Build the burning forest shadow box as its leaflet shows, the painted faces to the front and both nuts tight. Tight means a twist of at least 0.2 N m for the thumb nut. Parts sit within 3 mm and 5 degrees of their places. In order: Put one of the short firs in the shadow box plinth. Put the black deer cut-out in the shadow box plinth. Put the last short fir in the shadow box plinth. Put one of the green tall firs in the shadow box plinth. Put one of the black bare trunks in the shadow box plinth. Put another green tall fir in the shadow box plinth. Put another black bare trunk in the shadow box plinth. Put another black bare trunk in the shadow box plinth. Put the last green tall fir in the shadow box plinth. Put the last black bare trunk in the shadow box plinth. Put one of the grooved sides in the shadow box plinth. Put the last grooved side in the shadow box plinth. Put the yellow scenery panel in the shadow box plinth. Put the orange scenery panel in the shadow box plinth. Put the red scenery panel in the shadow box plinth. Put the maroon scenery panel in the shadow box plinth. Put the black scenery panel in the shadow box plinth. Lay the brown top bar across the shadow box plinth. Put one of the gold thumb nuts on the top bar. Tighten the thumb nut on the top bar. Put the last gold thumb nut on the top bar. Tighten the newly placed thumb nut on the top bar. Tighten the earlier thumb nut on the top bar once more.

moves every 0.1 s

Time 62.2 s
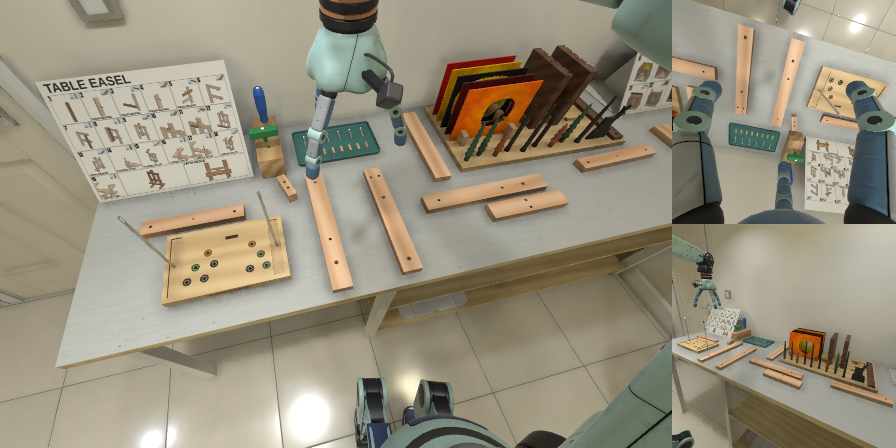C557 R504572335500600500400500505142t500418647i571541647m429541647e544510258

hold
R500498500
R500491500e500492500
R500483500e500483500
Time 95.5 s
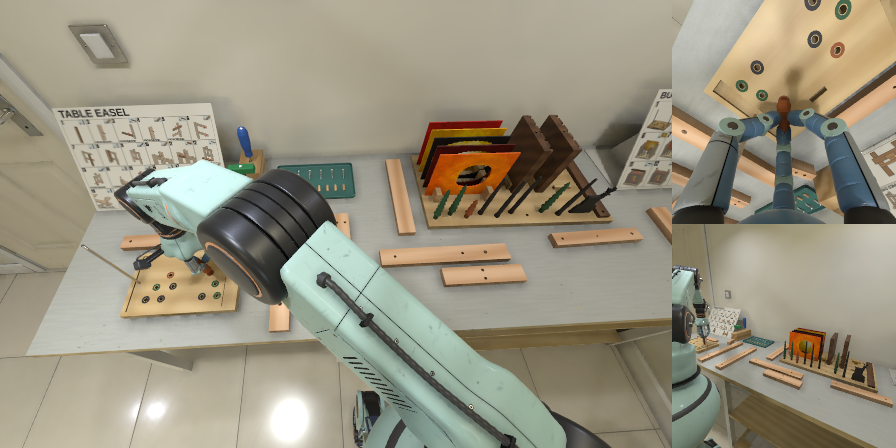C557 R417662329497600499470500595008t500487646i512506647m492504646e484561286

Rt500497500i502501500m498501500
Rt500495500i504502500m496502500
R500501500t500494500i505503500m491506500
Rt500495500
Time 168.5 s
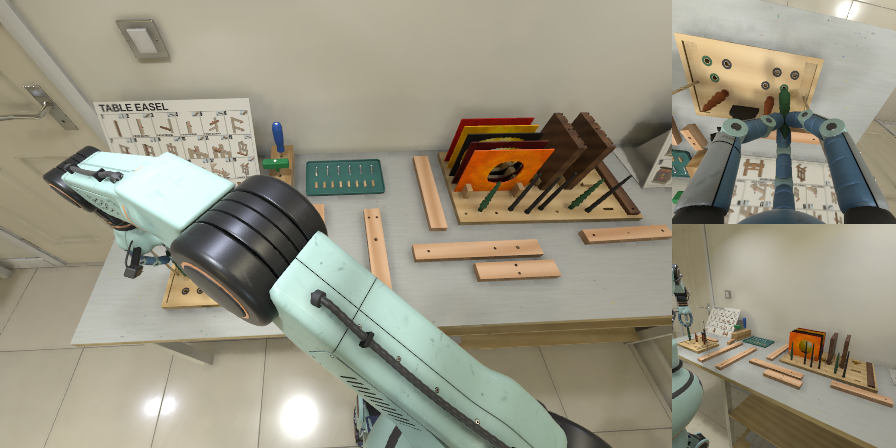C557 R409644323499600501405498532006t500491645i509505645m489506645e482557280

hold
R500499500
Ri481492488m520491487
hold
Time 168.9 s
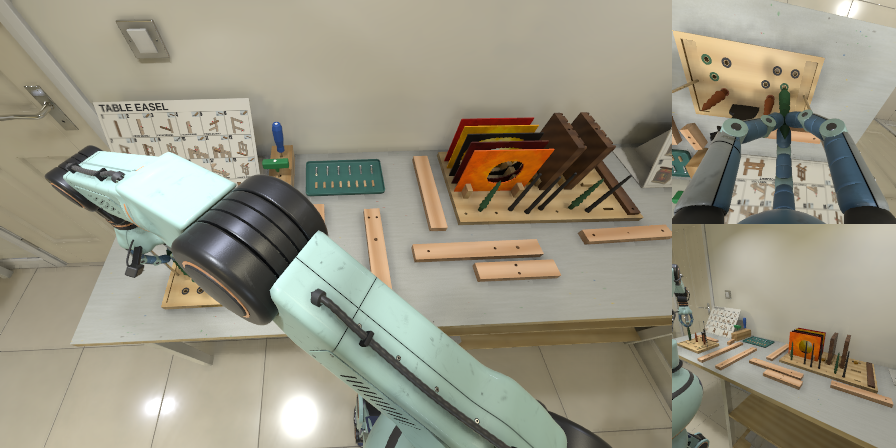C557 R409644324498600501405498532006t500491645i509505645m489506645e482558280

hold
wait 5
R499503500
R499505501
R500506501
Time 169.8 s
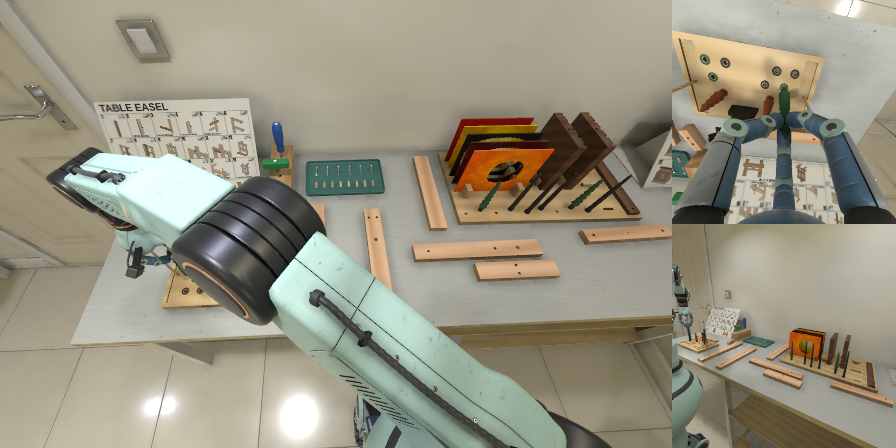C557 R409645324498600501405498532006t500491645i509505645m489506645e482558280

R500505500
hold
R500501500
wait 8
R500501499
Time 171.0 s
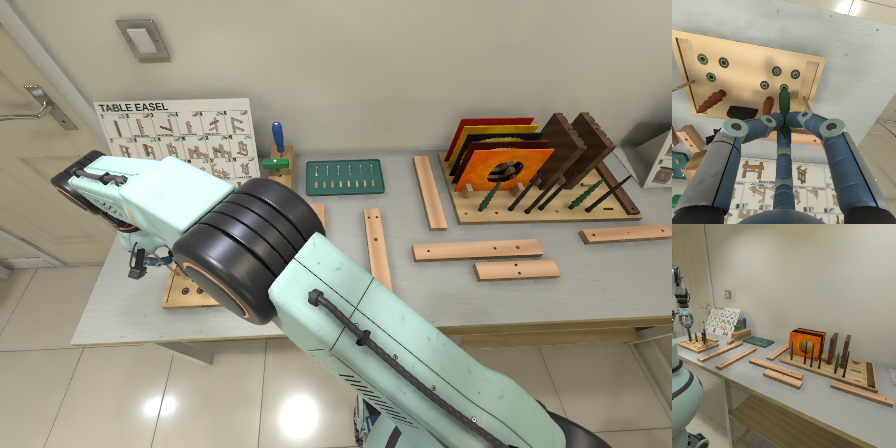C557 R409646324498600501405498532006t500491645i509505645m489506645e482559281

R500502499
R500502499
R500502500
R500503500
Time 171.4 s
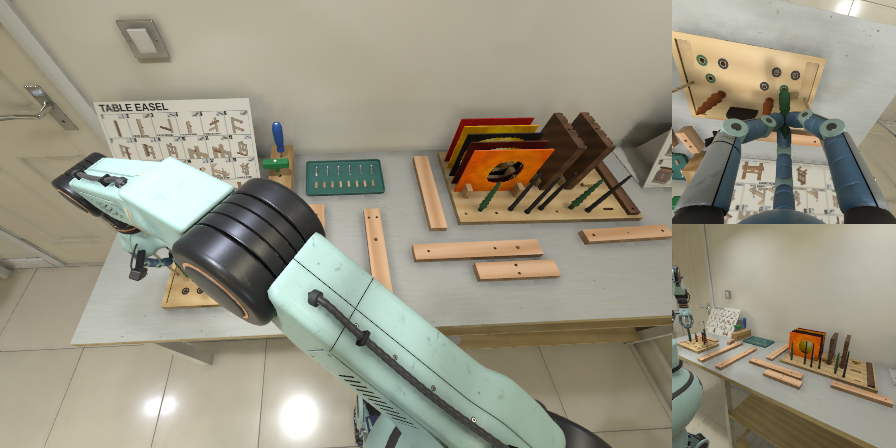C557 R409647323498600501405498532006t500491645i509505645m489506645e482559281

R500504500
R500503500
R500503500
R500503500
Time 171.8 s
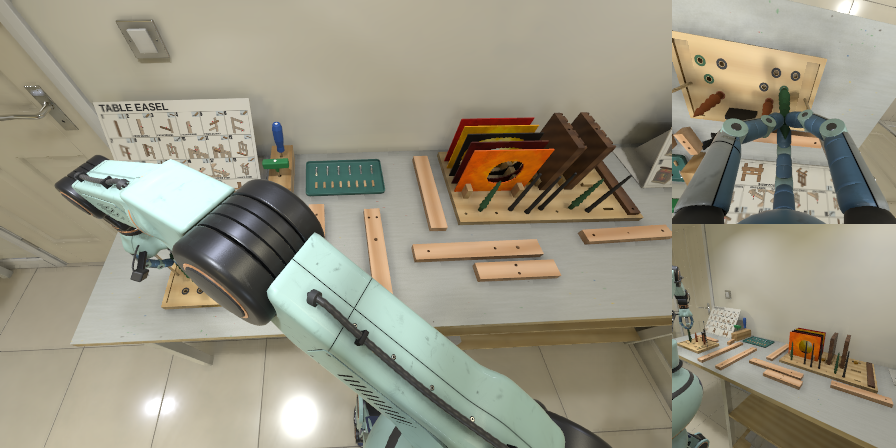C557 R409648323498600501405498532006t500491645i509505645m489506645e482560281

R500503500t499512494
R500502501
R501503501
R500503501
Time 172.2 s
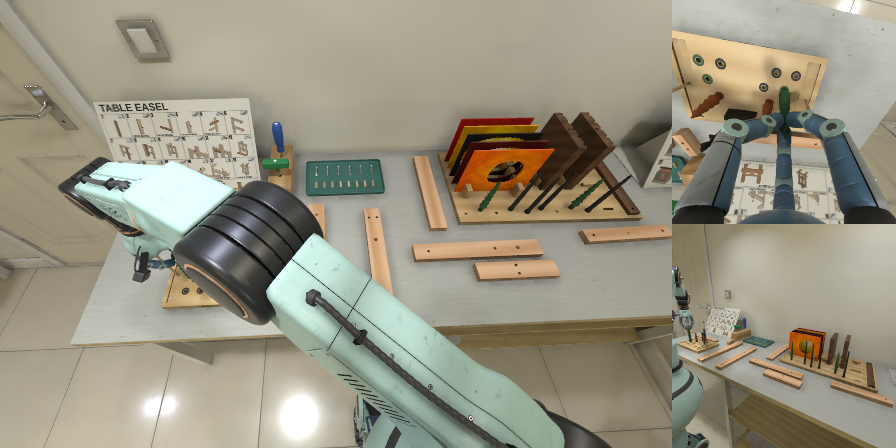C557 R409649324498600501405498532006t500491646i509505645m489506645e481560281

R500503500
R500503499
R500504499
R500504500
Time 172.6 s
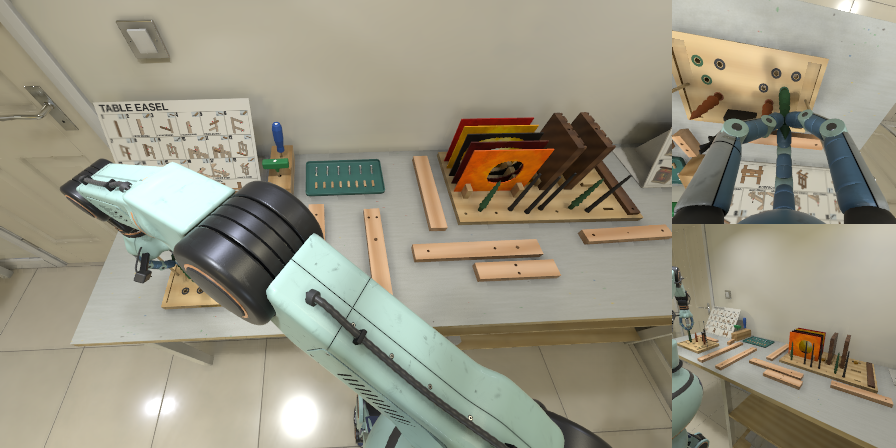C557 R409650324498600501405498532006t500491646i509505645m489506645e481560281

R500500500
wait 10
Rt500507496i488496493m513494493
R500500501t500501499i498499499m502499499
Rt500498500i501501500m499501500
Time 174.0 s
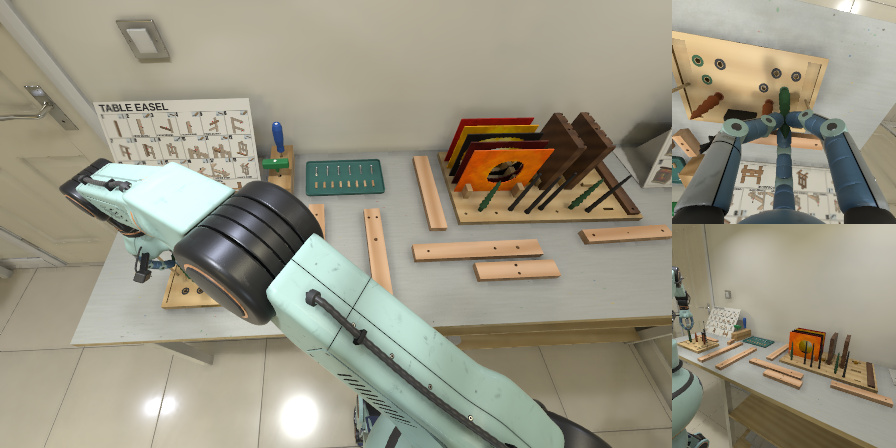C557 R409650324498600501405498532006t500491646i510506646m489507646e481560281

Rt500496500i503502500m497502500
Rt500491500i507504500m493504500
Rt500489500i509505500m491505500
Rt500492501i506504501m495503501
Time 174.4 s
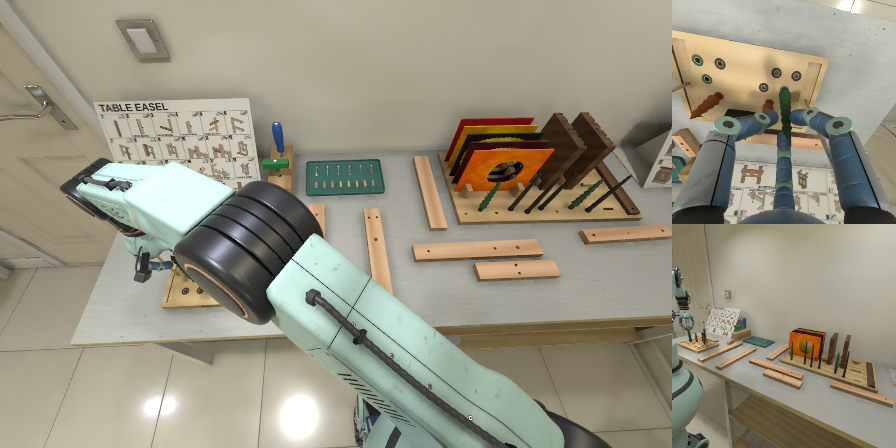C557 R409650324498600501405498532018t500484646i514508646m484509646e481560281

Ri503502501m498501501
hold
hold
hold
R499494501
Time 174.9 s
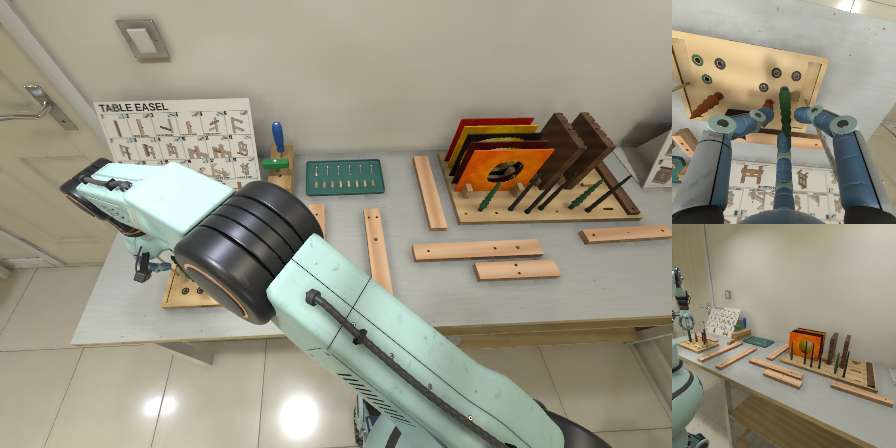C557 R409650324498600501405498532028t500478647i519511647m481511647e481560281

R498487502
R498478503
R499472500
R503472488
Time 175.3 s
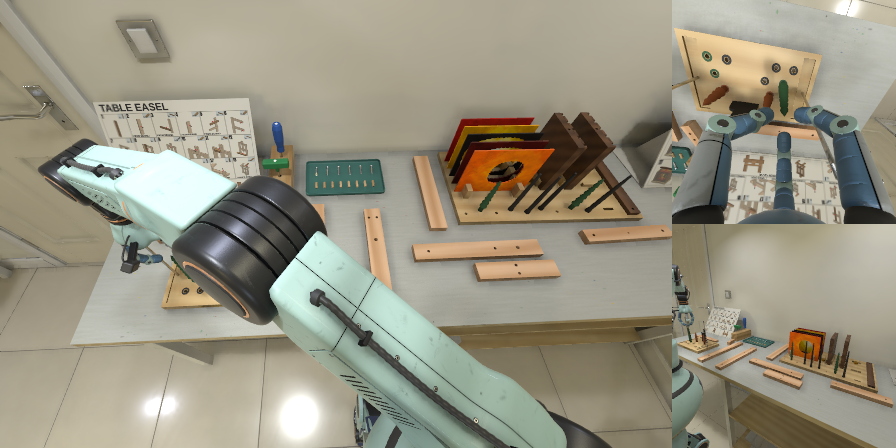C557 R408640324498600501405498532028t500478647i519511647m481511647e482558280

R508475475
R513480464
R519484458
R529489465499502499500
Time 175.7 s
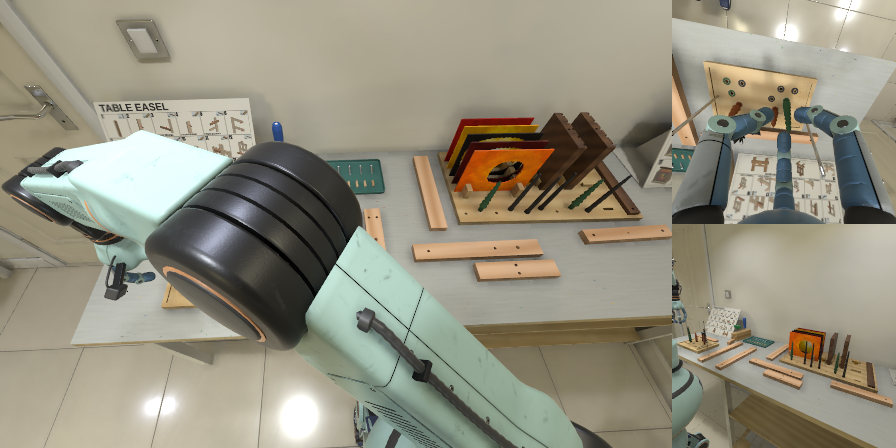C557 R415632308498600502405497532028t500478647i519511647m481511647e489542273

R537492477499505499500
R545495491499508500500
R551498500499509499500
R556499503499509499500
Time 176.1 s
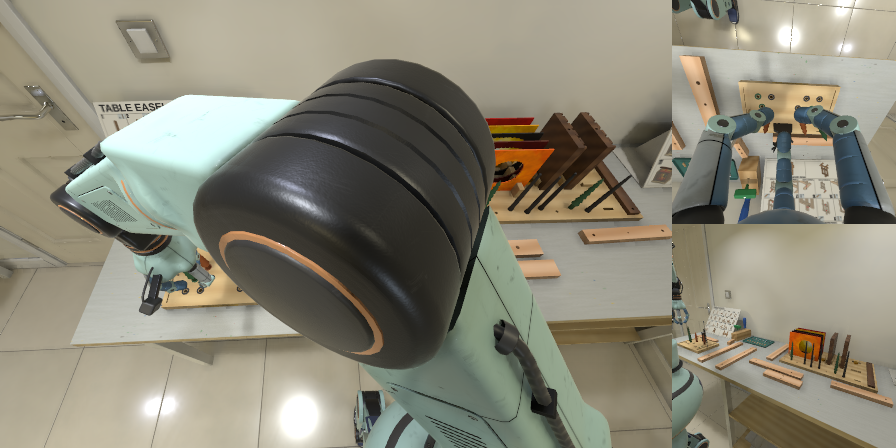C557 R435630304498600501410498543028t500478647i519511647m481511647e502527268

R557500503499509499500
R556500502499509499500
R555500502499509499500
R555500501499509499500
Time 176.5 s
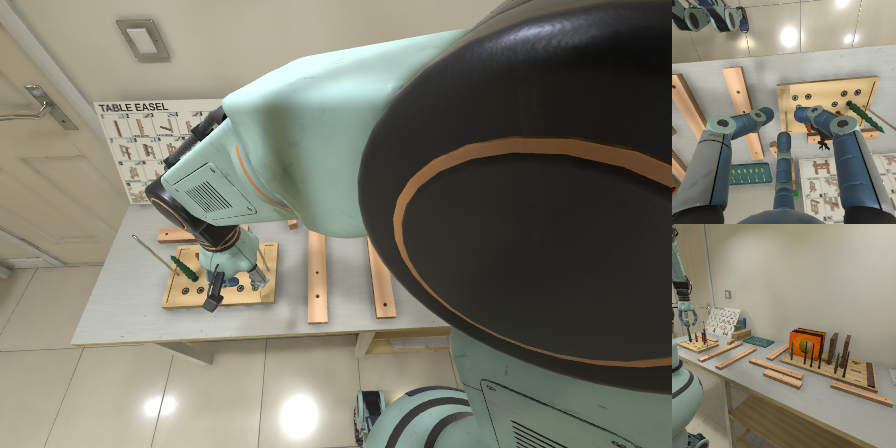C557 R457630305498600501415498553028t500478647i519511647m481511647e518517266

R554499501500509498500
R554498504500509498500
R553498507499509499500
R553500510499508499500
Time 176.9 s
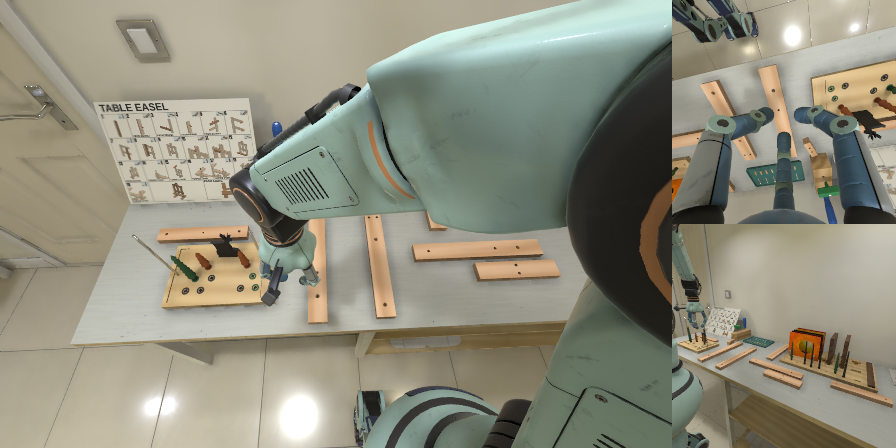C557 R484630307499600500424499566028t500478647i519511647m481511647e532511262

R553502511500508499500
R552503513500507499500
R551503516500506499500
R550503520500505498500
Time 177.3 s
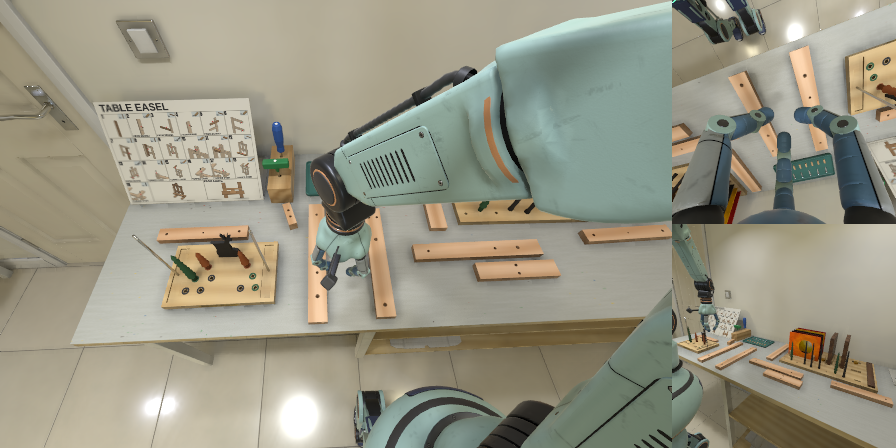C557 R506631312499600500431499573028t500478647i519511647m481511647e542509260

R548502522500505498500
R549501523500505499500
R550500522501505499500
R550500523501505499500
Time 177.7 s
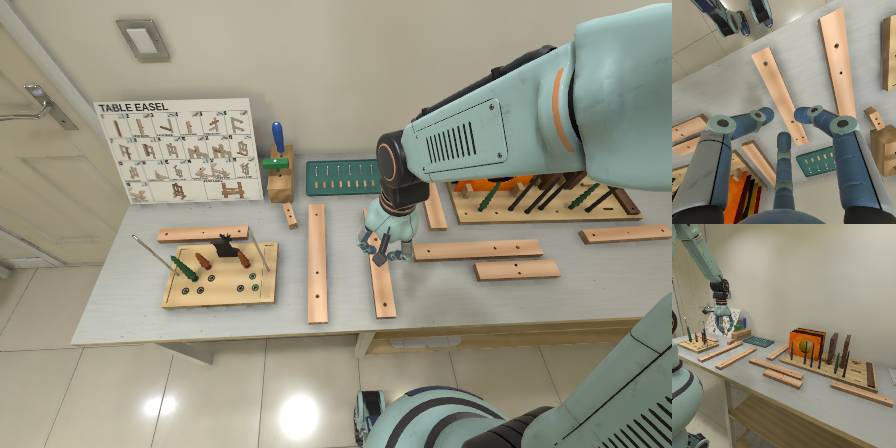C557 R528631321499600500437500578028t500478647i519511647m481511647e547509261

R550501525500506499500t500501499i499499499m502499499
R551501526500506499500t500501500i499500500m501499500
R552501526500505499500
R552500523501505499500
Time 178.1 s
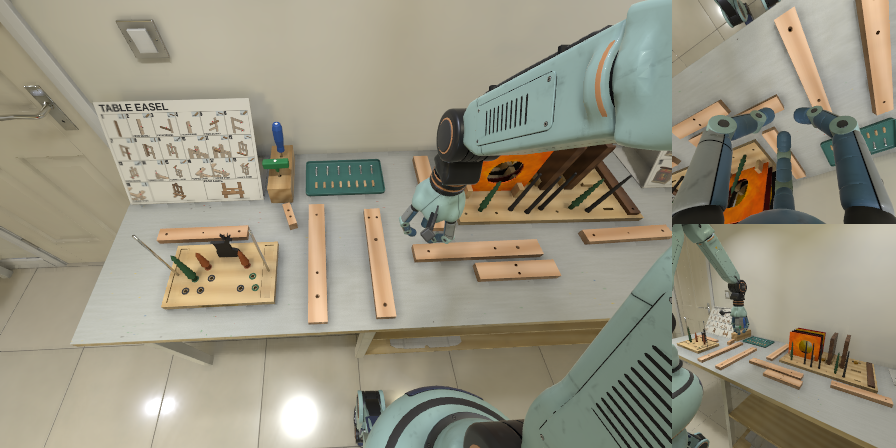C557 R547632330499600499443500582026t500479647i518511646m482511647e552510266

R552498522501505498500
R552499523500505498500
R550500523500505499500i500499500m501500500
R550501523500505499500
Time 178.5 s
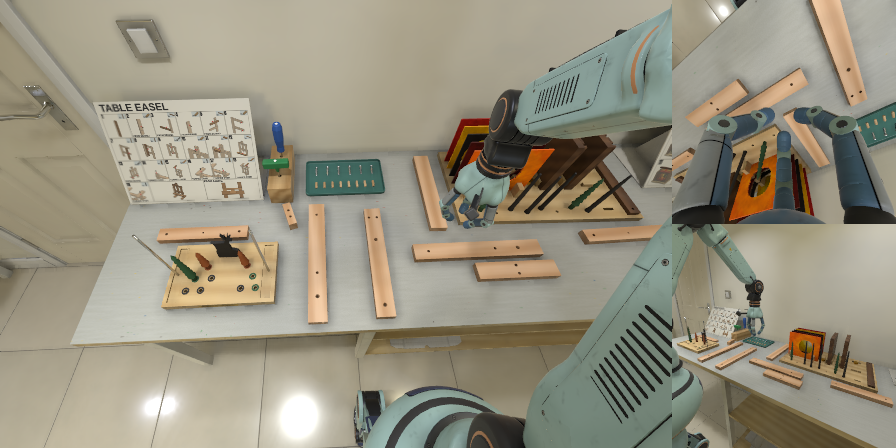C557 R572631340499600499451500587026t500479647i518511647m482510647e558514273

R550501523500506499500
R551502523501506499500
R550502522501505499500
R549501521500505499500
